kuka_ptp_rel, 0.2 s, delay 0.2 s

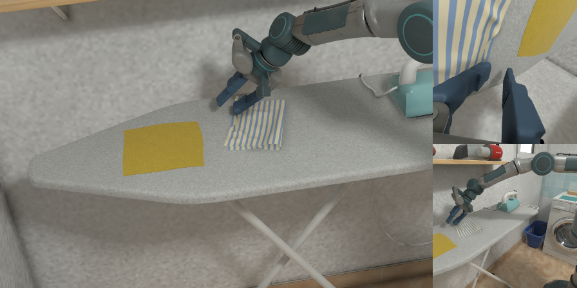R joints 60 83 34 42 34 11, 558 -733 924, 59 -29 -75, 77 -9 64, 28. Torso joints 316. Camera 722 575 1749, -8 -81 -58, -99 15 -7

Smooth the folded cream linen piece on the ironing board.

PTP_REL {A1 -0.13, A2 0.85, A3 -1.86, A4 -3.19, A5 3.64, A6 4.32}
